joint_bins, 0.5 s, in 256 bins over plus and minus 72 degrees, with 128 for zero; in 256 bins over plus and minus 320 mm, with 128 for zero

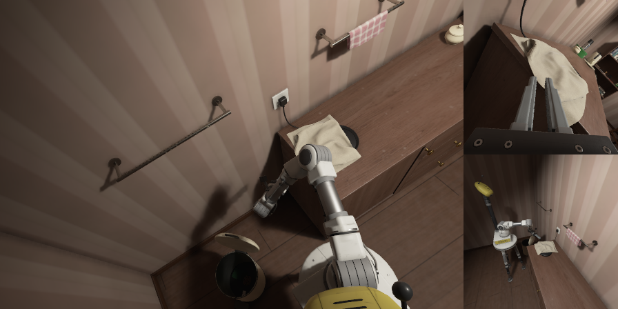R joints 25 79 42 112 49 -115 124, 508 -125 831, 43 -88 -19, -70 -46 56, 14. Torso joints 275. Camera -9 171 1973, 55 -8 -83, -48 -85 -23

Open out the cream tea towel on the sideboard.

110 126 114 111 173 130 179 44 129
